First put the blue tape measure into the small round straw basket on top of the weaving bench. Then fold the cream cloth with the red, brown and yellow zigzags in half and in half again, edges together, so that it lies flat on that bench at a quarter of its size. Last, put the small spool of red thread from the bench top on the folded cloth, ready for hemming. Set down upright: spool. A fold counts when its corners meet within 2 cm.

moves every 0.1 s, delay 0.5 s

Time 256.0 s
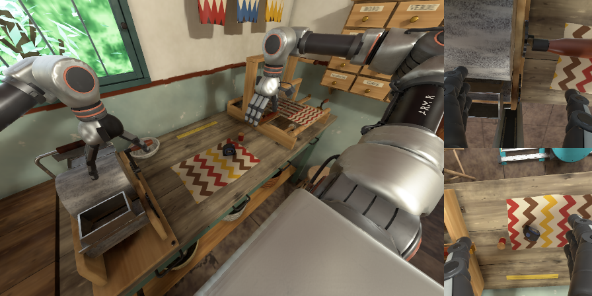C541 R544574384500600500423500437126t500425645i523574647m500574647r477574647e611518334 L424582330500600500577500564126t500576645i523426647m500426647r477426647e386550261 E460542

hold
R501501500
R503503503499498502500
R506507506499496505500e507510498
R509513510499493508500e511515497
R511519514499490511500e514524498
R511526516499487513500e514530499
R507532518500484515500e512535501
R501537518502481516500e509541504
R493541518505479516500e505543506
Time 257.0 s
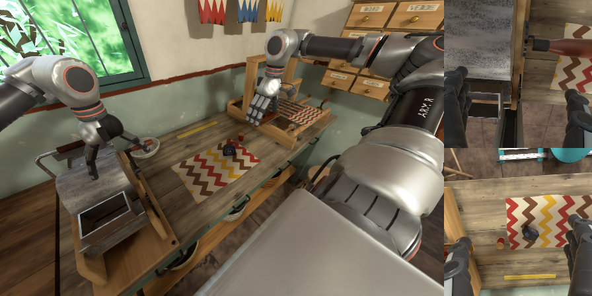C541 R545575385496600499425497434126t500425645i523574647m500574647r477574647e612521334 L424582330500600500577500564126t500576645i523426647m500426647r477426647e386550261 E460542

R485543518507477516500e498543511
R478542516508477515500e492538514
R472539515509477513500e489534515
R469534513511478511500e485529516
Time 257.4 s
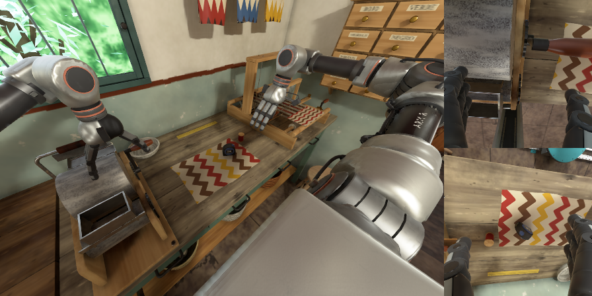C541 R549586392477597495442482421126t500425645i523574647m500574647r477574647e618534334 L424582330500600500577500564126t500576645i523426647m500426647r477426647e386550261 E460542

R468528511511480509500e484522515
R471522508510483507500e485513513
R476515507509487505500e486509512
R484511505507491503500e490507508
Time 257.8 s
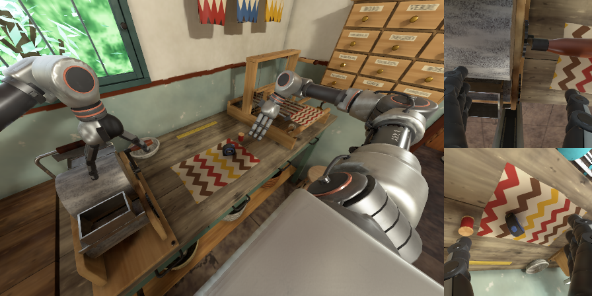C541 R542605399456589491477479405126t500425645i523574647m500574647r477574647e617553338 L424582330500600500577500564126t500576645i523426647m500426647r477426647e386550261 E460542

R491506502504495502500e494504505
hold
hold
R500500499500500500500
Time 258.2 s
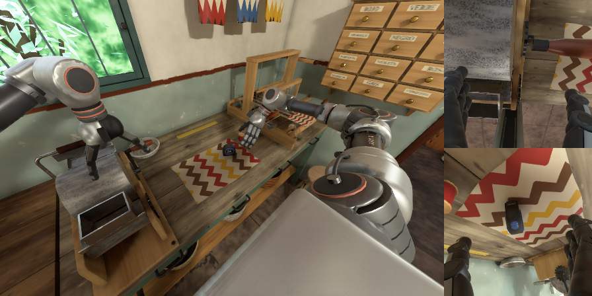C541 R528618404447584488510493401126t500425645i523574647m500574647r477574647e610564345 L424582330500600500577500564126t500576645i523426647m500426647r477426647e386550261 E460542

hold
R499502500t500503500i500497500m500497500r500497500
R495509499t500509500i500491500m500491500r500491500
R490515497t500512500i500488500m500488500r500488500
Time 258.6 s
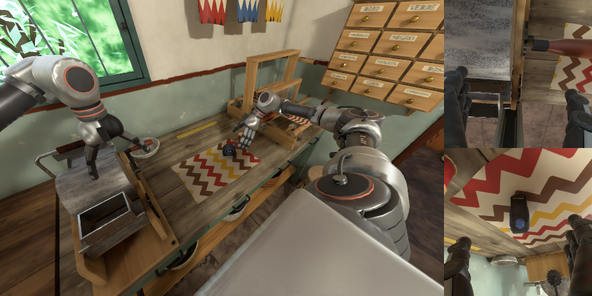C541 R524621406445583489520500402126t500425645i523574647m500574647r477574647e607566347 L424582330500600500577500564126t500576645i523426647m500426647r477426647e386550261 E460542

R488518496t500510500i500489500m500489500r500489500
R488519497500501500500t500508499i500489499m500489499r500489499
R488520497t500507500i500489500m500489500r500489500
R488520497t500506500i500489500m500489500r500489500
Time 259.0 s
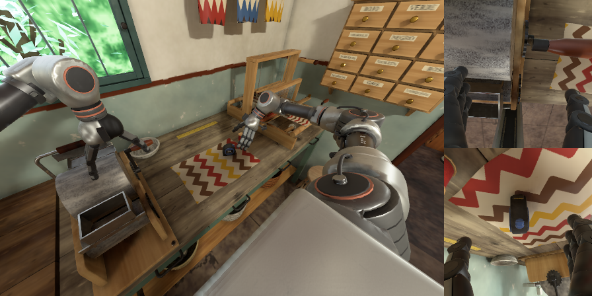C541 R523621406445583489520500402126t500426645i523572647m500572647r477572647e607566347 L424582330500600500577500564126t500576645i523426647m500426647r477426647e386550261 E460542

R489518497t500507500i500488500m500488500r500488500
R491514497t500507500i500488500m500489500r500489500
R495508499500501500500t500508499i500488500m500489500r500489500
Rt500509499i500495500m500495500r500495500
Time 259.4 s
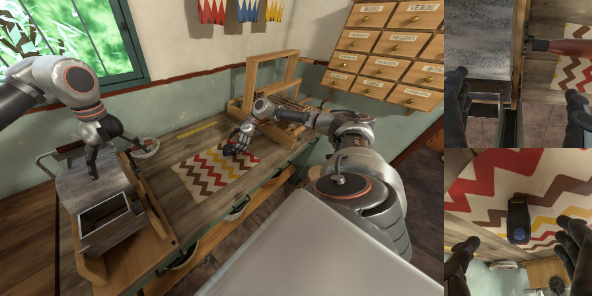C541 R518629404445583489519500402101t500438645i523557647m500557647r477557647e605569348 L424582330500600500577500564126t500576645i523426647m500426647r477426647e386550261 E460542

Rt500510500i500495500m500495500r500495500
Rt500510500i500496500m500496500r500496500
Rt500511500m500496500r500496500
Rt500502500i500498500m500498500r500498500
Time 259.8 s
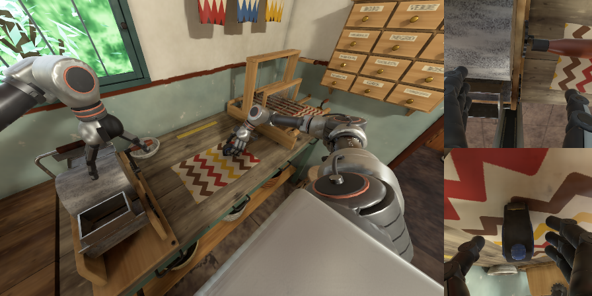C541 R514637403445583489519500402081t500445646i523544647m500544647r477544647e602573350 L424582330500600500577500564126t500576645i523426647m500426647r477426647e386550261 E460542

Rt500510499i500493499m500493499r500493499
Rt500503500i500499500m500499500r500499500
Rt500505500i500495500m500495500r500495500
Rt500505500i500495500m500495500r500495500
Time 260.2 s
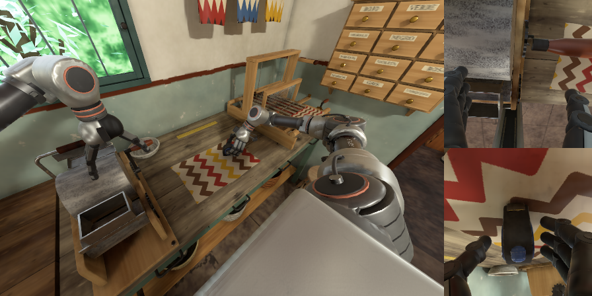C541 R513637403445583489518500402065t500455645i523537647m500538647r477538647e602573350 L424582330500600500577500564126t500576645i523426647m500426647r477426647e386550261 E460542

Rt500505500i500495500m500495500r500495500
Rt500505500i500495500m500495500r500495500
Rt500505500i500495500m500495500r500495500
Rt500505500i500495500m500495500r500495500
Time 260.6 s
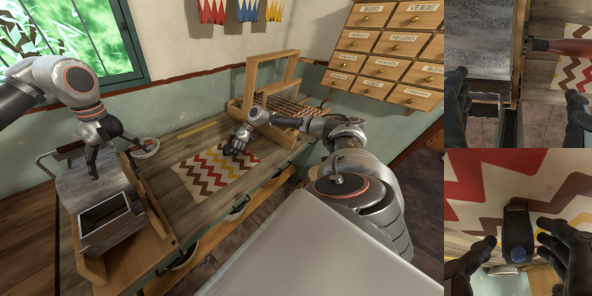C541 R513637403445583489518500402054t500462645i523533646m500534646r477534646e602573350 L424582330500600500577500564126t500576645i523426647m500426647r477426647e386550261 E460542

Rt500505500i500495500m500495500r500495500
Rt500505500i500495500m500495500r500495500
Rt500505500i500495500m500495500r500495500
Rt500505500i500495500m500495500r500495500
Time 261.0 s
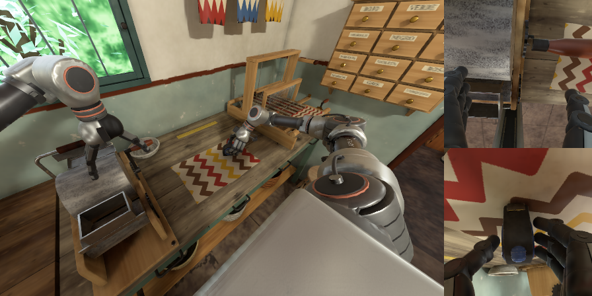C541 R513637403445583489518500402045t500466645i523528647m500529647r477529647e602573350 L424582330500600500577500564126t500576645i523426647m500426647r477426647e386550261 E460542

Rt500505500i500501500m500495500r500495500
Rt500501500i500501500m500498500r500498500
Rt500508498i500496499m500497499r500497499
Rt500515495i500491498m500493498r500493498
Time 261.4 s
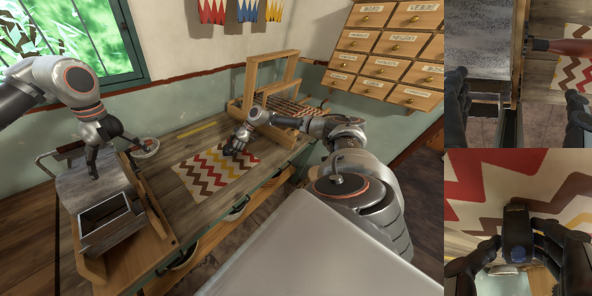C541 R513637403445583489518500402034t500471645i523523647m500523647r477523647e602573350 L424582330500600500577500564126t500576645i523426647m500426647r477426647e386550261 E460542

Rt500520492i500489496m500490496r500490496
Rt500519493i500490497
Rt500519493i500489497m500489496r500489496
hold
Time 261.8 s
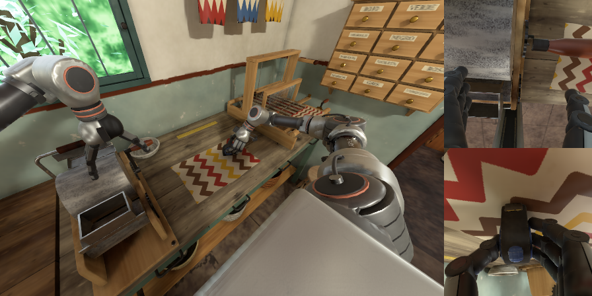C541 R513637403445583490518500402029t500473645i523522647m500521647r477520647e602573350 L424582330500600500577500564126t500576645i523426647m500426647r477426647e386550261 E460542

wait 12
R499486501500503500500
R497472501500506501500
R491461502501509501500
R483456502501512501500
R469465501500513501500
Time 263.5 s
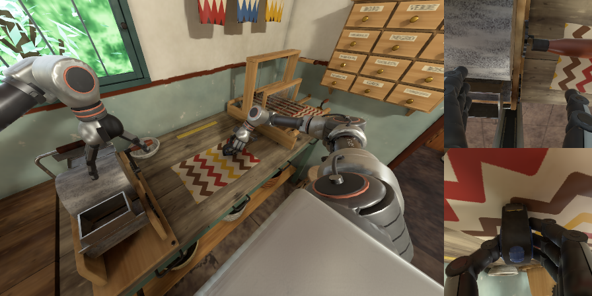C541 R513637403445583489518500402026t500476645i523520647m500520646r477520646e602573350 L424582330500600500577500564126t500576645i523426647m500426647r477426647e386550261 E460542

R457478500500513502500
R450490499500512502500
R448496497500511501500
R448499497500511501500
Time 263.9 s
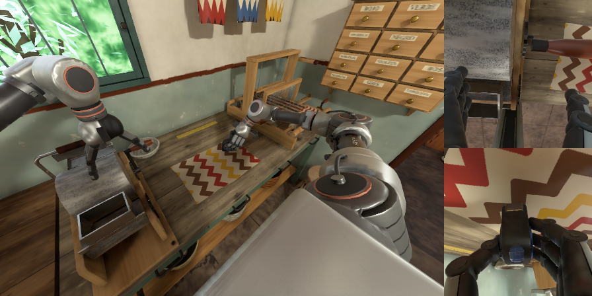C541 R511627404444582495510500400026t500476645i523520647m500520646r477520646e603569349 L424582330500600500577500564126t500576645i523426647m500426647r477426647e386550261 E460542

R448499497501511501500e464504516
R447499497501511501500e460502516
R447498497500511501500
R447499497500511501500
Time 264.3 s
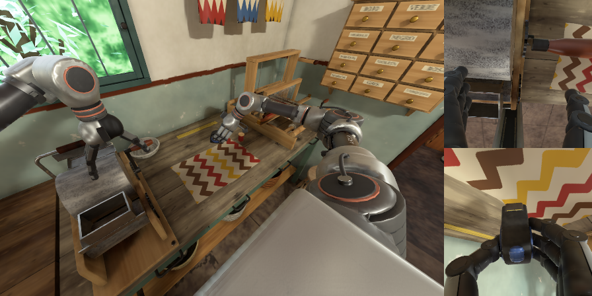C541 R494616404442581506490501400026t500476645i523520647m500520646r477520646e596570354 L424582330500600500577500564126t500576645i523426647m500426647r477426647e386550261 E460542

R447499496501511501500
R447500496501511501500
R448501496500511501500
R449501497500512501500
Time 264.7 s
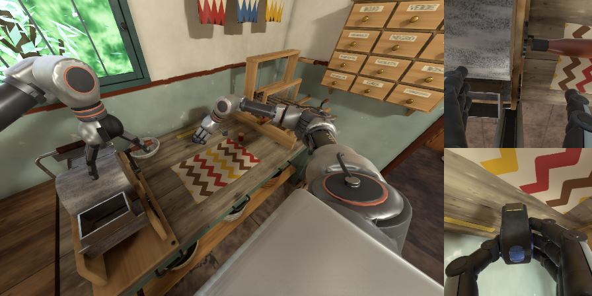C541 R471616404443581516473501404026t500476645i523520647m500520646r477520646e580573361 L424582330500600500577500564126t500576645i523426647m500426647r477426647e386550261 E460542

R449501499501511501500
R449500501501508501500
R449502502501506501500
R449502505
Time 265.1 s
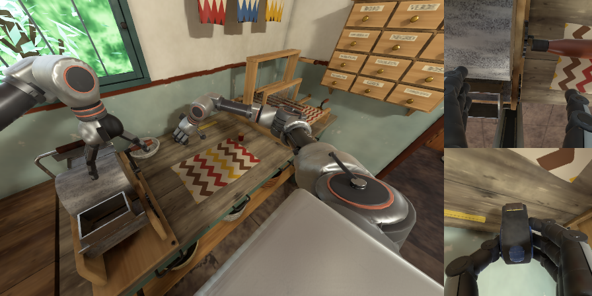C541 R447616402445580526458500409026t500476645i523520647m500520646r477520646e559574366 L424582330500600500577500564126t500576645i523426647m500426647r477426647e386550261 E460542

R450503507
R452504509
R458507509
R473513507
